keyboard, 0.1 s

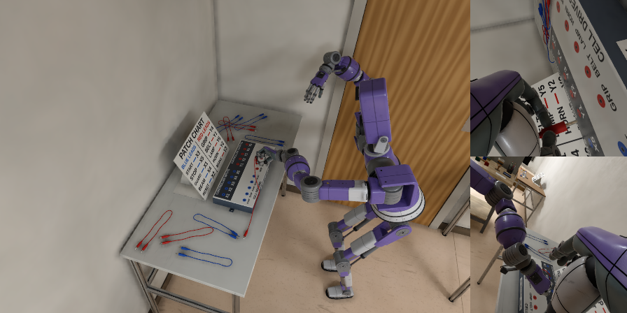R 412 1047 1491, -17 96 -21, -60 -27 -76, 96, tips 15 -12 123, 21 106 124, 4 106 125, -13 107 122. L 101 1335 1319, -88 44 -18, 20 0 -98, 1, tips 18 -34 107, 19 -55 108, 6 -45 63, -10 -43 56. Base. Camera 1466, 0 70 71, 100 1 0

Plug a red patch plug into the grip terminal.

L> f7 w2 x1
